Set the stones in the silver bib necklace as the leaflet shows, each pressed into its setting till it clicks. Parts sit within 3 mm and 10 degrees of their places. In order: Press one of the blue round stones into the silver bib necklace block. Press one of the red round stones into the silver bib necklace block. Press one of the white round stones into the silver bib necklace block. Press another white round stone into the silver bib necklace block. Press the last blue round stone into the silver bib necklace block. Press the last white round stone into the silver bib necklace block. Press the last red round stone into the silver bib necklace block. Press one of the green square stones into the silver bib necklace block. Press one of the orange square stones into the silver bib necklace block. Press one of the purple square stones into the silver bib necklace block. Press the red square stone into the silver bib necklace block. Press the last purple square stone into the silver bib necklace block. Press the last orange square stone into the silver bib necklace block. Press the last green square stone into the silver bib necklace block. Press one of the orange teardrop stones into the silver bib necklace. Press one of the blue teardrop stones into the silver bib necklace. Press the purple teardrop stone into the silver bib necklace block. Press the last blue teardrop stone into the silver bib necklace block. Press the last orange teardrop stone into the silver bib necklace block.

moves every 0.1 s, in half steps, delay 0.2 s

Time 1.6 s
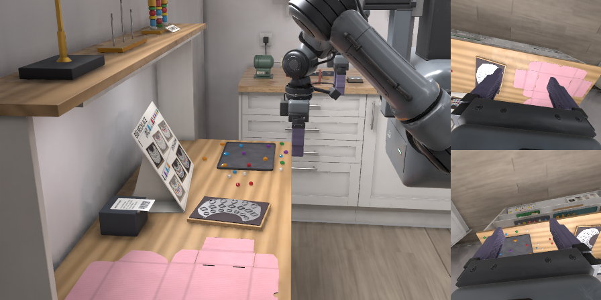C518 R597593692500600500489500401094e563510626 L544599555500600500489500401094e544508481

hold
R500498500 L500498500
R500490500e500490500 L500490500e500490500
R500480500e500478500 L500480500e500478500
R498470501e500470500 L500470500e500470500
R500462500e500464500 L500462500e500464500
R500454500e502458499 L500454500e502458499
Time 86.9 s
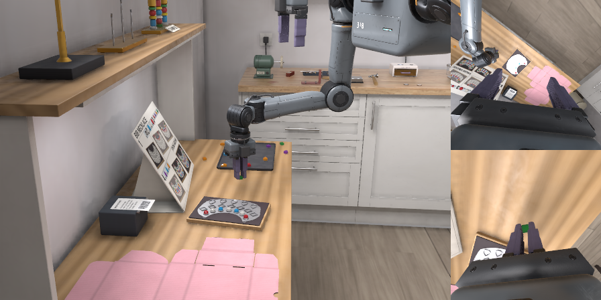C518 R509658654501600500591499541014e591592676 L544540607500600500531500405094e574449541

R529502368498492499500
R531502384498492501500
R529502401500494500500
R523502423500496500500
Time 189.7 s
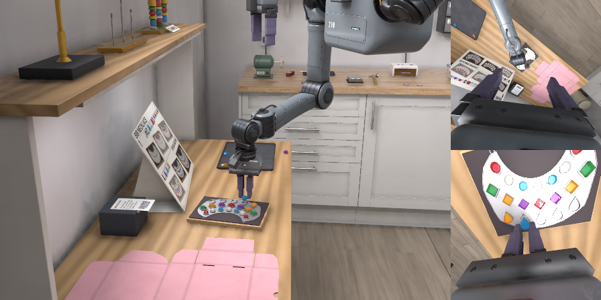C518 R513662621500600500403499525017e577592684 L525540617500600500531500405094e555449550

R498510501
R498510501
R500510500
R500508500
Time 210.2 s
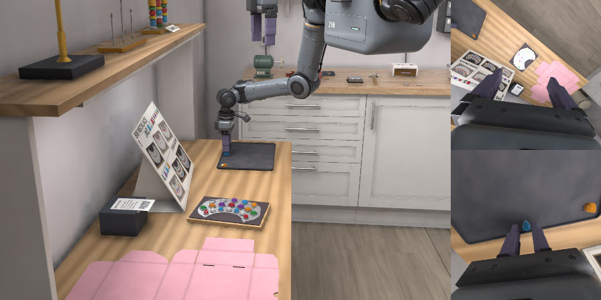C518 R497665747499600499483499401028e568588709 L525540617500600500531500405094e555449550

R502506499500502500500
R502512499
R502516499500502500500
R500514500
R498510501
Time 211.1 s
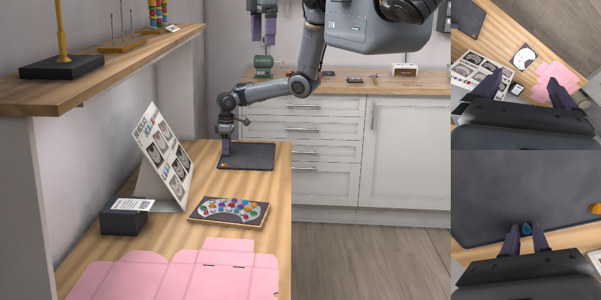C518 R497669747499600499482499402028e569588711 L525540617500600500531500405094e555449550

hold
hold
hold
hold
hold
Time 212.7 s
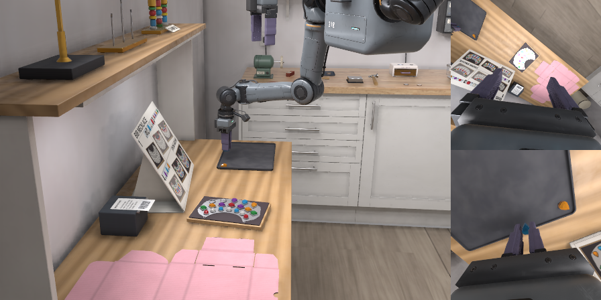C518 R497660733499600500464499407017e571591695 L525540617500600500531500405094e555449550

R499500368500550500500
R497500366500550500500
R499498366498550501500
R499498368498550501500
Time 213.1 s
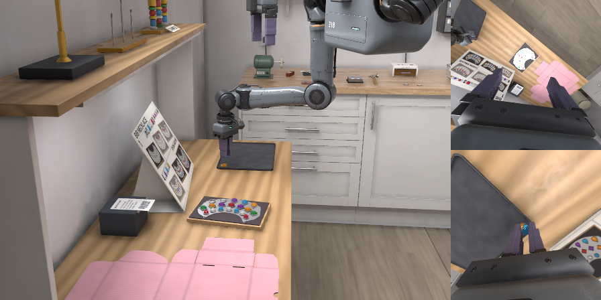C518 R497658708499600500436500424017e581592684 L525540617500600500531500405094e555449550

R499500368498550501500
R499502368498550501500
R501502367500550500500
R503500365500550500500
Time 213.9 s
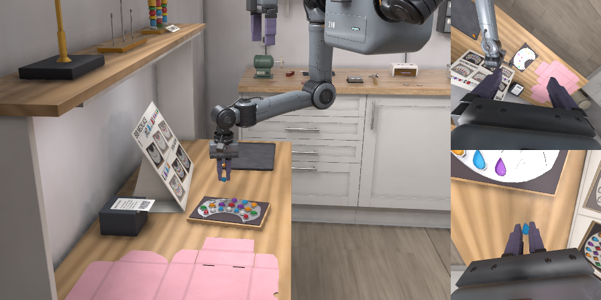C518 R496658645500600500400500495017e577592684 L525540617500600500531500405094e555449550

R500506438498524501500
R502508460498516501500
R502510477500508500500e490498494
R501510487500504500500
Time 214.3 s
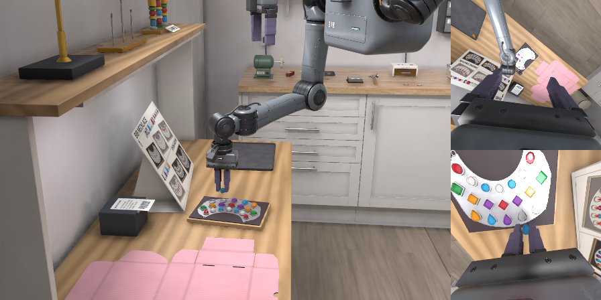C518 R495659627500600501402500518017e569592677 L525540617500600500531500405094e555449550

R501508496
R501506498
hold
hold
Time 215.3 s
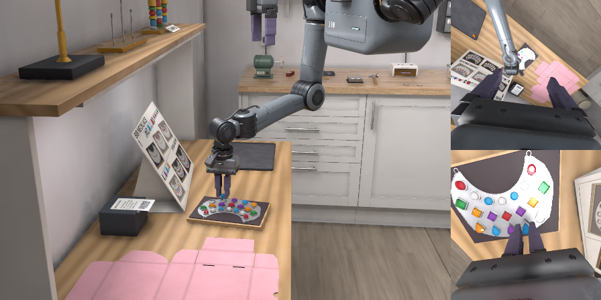C518 R495662622500600500403500524017e567592675 L525540617500600500531500405094e555449550

R499512498
R500512500
R500510500
R500508500
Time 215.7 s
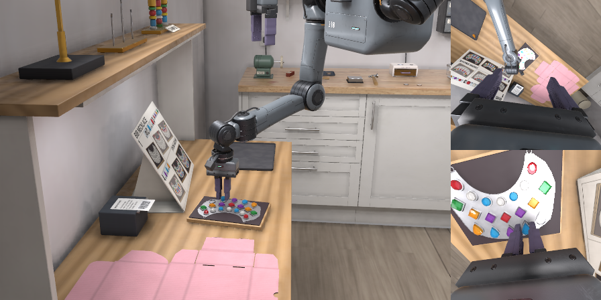C518 R495664622500600500403500524017e567591675 L525540617500600500531500405094e555449550

R500506500
R501506502
hold
hold
R501504502
R501502502
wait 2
R501504502
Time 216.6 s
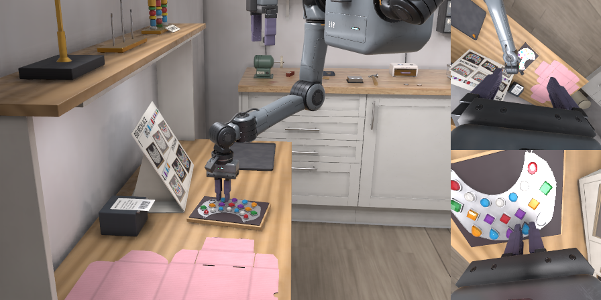C518 R495665622500600500403500524017e567591675 L525540617500600500531500405094e555449550

R501506502500500500515
R501506502500500500504
hold
hold
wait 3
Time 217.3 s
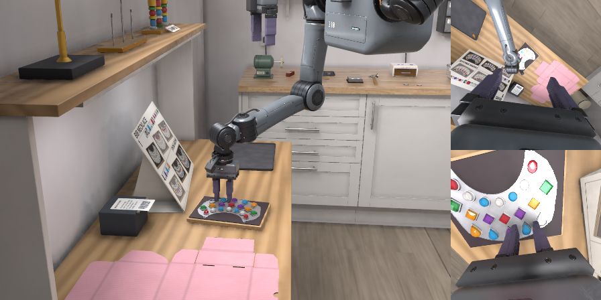C518 R496666623500600500403500524032e567591674 L525540617500600500531500405094e555449550

hold
hold
hold
R500490500
R499478502
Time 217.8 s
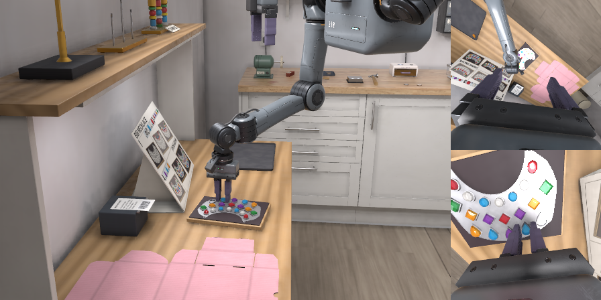C518 R495666623500600500403500524021e567591675 L525540617500600500531500405094e555449550

R500470515500502500500
R501468533500504500505
R499476565500508500500
R498486592500510500500
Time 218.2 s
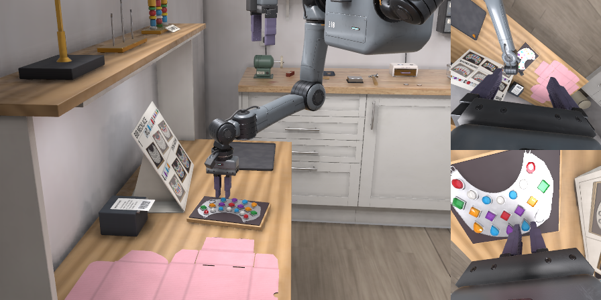C518 R495662624500600500403500524021e568592676 L525540617500600500531500405094e555449550

R499494612500512500500
R500498624502514499500
R500500629502514499500
R500502629500514500500
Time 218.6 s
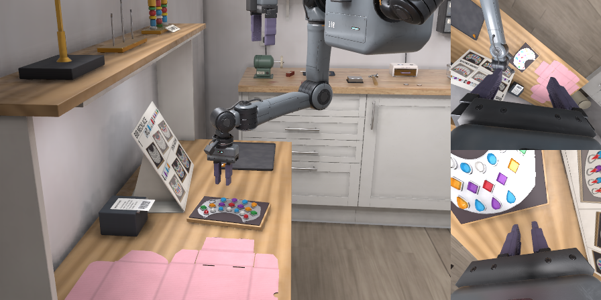C518 R495658643499600500405500531026e576592683 L525540617500600500531500405094e555449550

R501504628500514500500
R503504628502514499500
R503504632502514499500
R501506632501514502500
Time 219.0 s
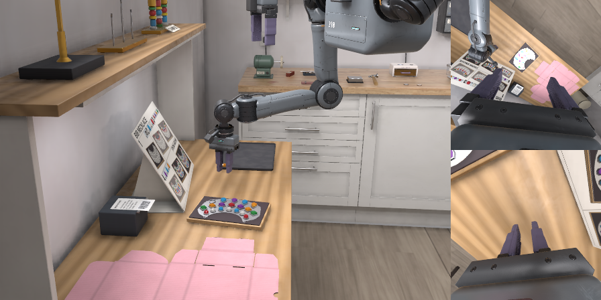C518 R496658671500600500409500542026e585592684 L525540617500600500531500405094e555449550

R499514618501514502500
R497520598502512499500
R494518578502508499500
R494514562502506499500
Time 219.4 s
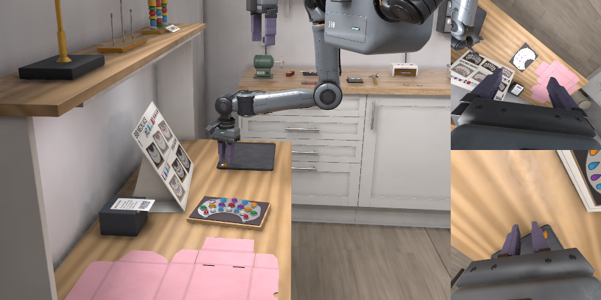C518 R497660699499600500414500551026e585592680 L525540617500600500531500405094e555449550

R496512540500504500500
R498512523500502500500
R499510511
R500506506
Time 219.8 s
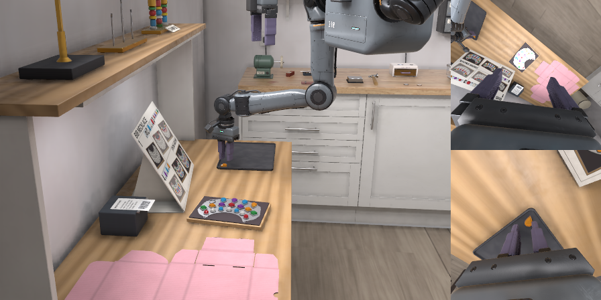C518 R496663713500600500417500555026e579592681 L525540617500600500531500405094e555449550

R501504502
R500504500500502500500
hold
hold
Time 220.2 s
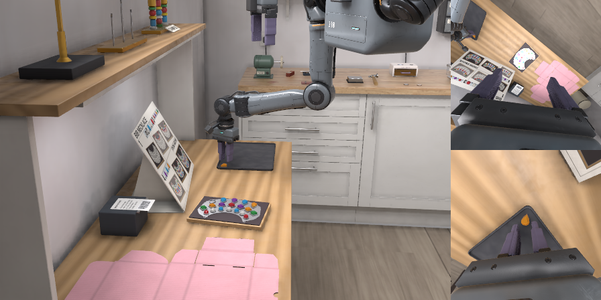C518 R496665715500600500417500556026e578592681 L525540617500600500531500405094e555449550

R499500498
hold
hold
hold
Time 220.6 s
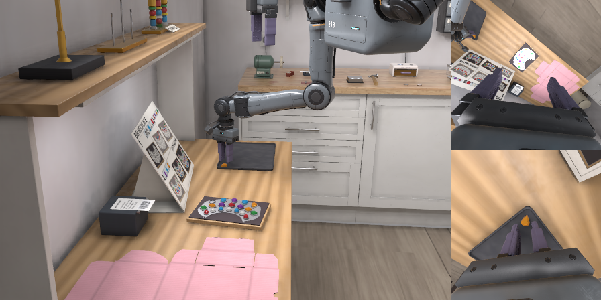C518 R496665715500600500417500556026e578592681 L525540617500600500531500405094e555449550

R500506500
R500512500e502500508
R500514500
R501514502
R498510499
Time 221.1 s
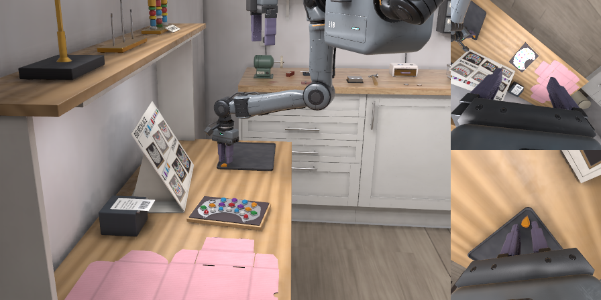C518 R496667715500600500417500556026e578592682 L525540617500600500531500405094e555449550

R498506499
hold
hold
R500500500500502500474
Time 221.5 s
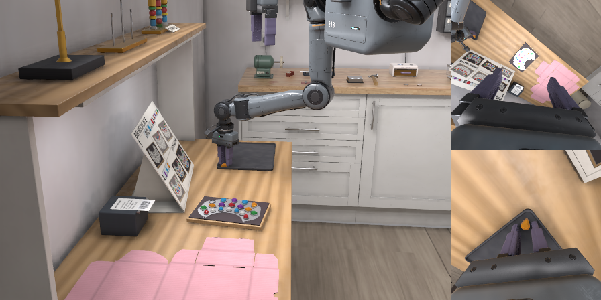C518 R496669715500600500417500556026e578592683 L525540617500600500531500405094e555449550

hold
hold
hold
hold
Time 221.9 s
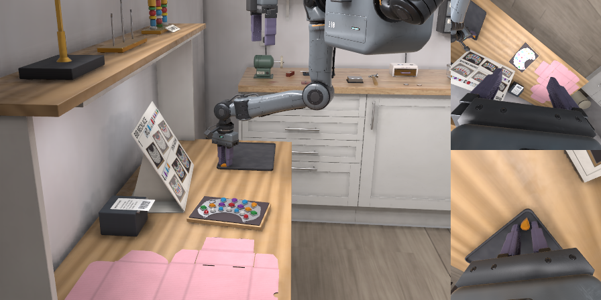C518 R496669715500600500418500557025e578592683 L525540617500600500531500405094e555449550

hold
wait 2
R500488500
R501476496500498500500
R500470484500496500500
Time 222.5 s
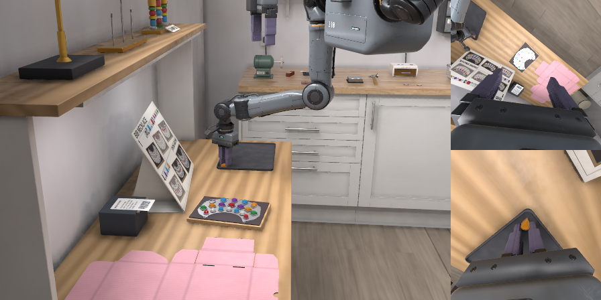C518 R496669715500600500418500557017e578592683 L525540617500600500531500405094e555449550

R499468465500492500500
R493472436500484500500
R490476408500478500500
R490482387500474500500
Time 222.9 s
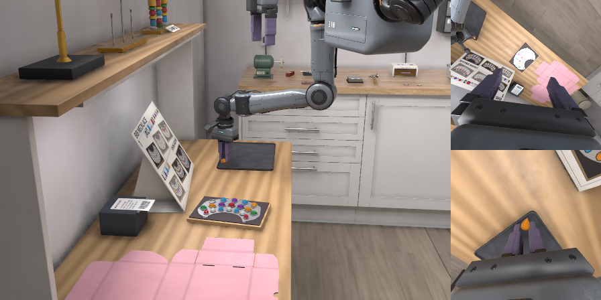C518 R496663711499600500416499554017e580592682 L525540617500600500531500405094e555449550

R489486376500470500500
R489494375500470500500
R485498376498470501500
R485500376498470501500
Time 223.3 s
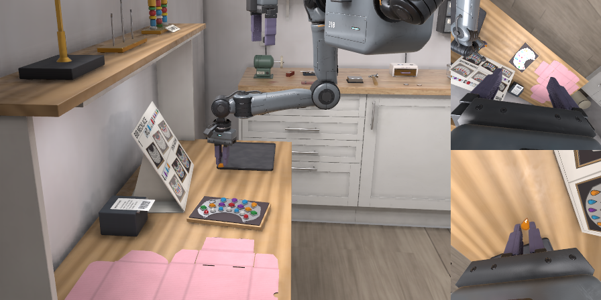C518 R493658684499600501406499534017e583592683 L525540617500600500531500405094e555449550

R486500373498468501500
R489500375500468500500
R489500376500470500500
R491500389498474501500
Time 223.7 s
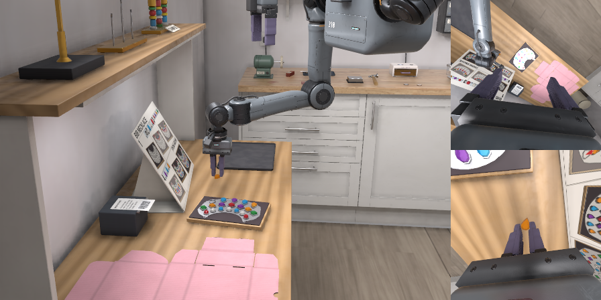C518 R490658656499600501401499511017e577592684 L525540617500600500531500405094e555449550

R490502403498476499500
R492504424499482498500
R494504439500486500500
R498506461498490501500
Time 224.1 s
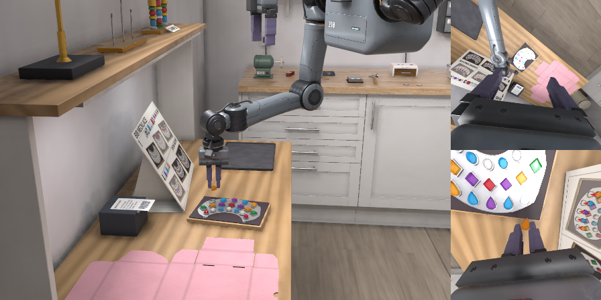C518 R488659635499600500400500493017e567592678 L525540617500600500531500405094e555449550

R500510475498494501500
R500510485
R500508492
R499506498
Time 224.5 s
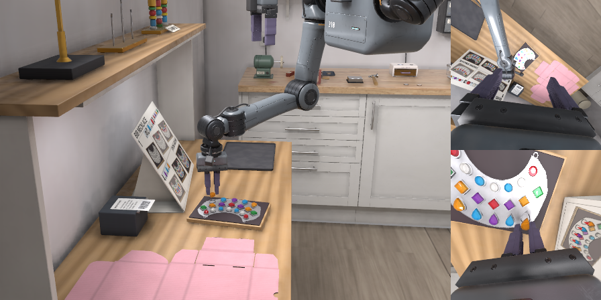C518 R487661625500600500401500485017e562591674 L525540617500600500531500405094e555449550

hold
R500500500
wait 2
R500504500500498500500
R500508500
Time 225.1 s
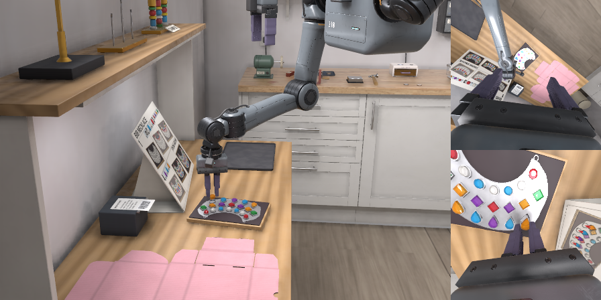C518 R487662624499600500401499485017e562590673 L525540617500600500531500405094e555449550

R500512500
R500514500e493500506
R500512500
R498508501
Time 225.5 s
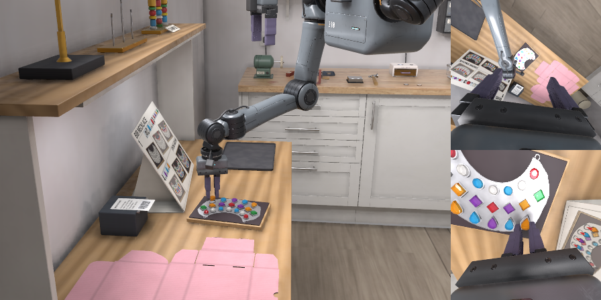C518 R487663624499600500401499484017e561590673 L525540617500600500531500405094e555449550

R502508499
R502506499
R500506500
hold
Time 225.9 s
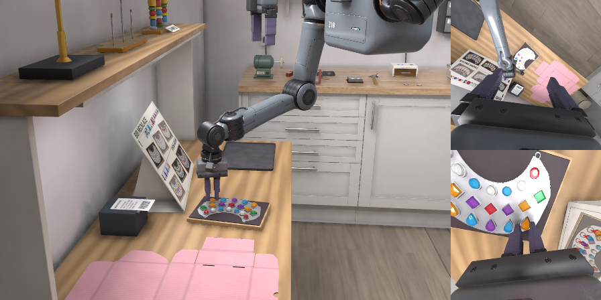C518 R487665624500600500401500484017e560590673 L525540617500600500531500405094e555449550

hold
R500502500
R500500500
hold
R500498500
hold
hold
hold
R500500500
R502502499500500500515
R502502499500500500504
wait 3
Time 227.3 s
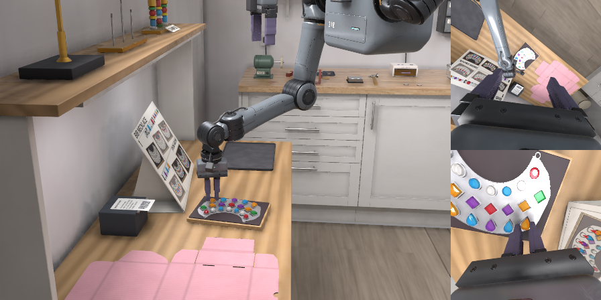C518 R487665624500600500401500484017e560590673 L525540617500600500531500405094e555449550

hold
hold
hold
R498488501
R501476502
